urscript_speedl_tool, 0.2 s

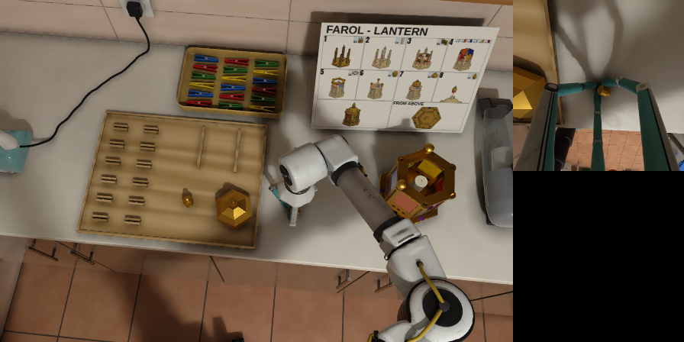R 85 1127 332, 0 100 0, 85 0 -53, 16, tips 0 -12 197, 15 6 198, -15 6 198. Base. Camera 2041, 0 93 36, 100 0 0

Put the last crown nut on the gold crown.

speedl(in_tool([-0.001, 0.000, -0.021, 0.15, -0.03, 0.01]), a=5)
rq_move(253)
set_thumb([0.000, 0.000, 0.000])
set_index([0.000, 0.000, 0.000])
set_middle([0.000, 0.000, 0.000])
set_base([0.000, 0.000, 0.00])
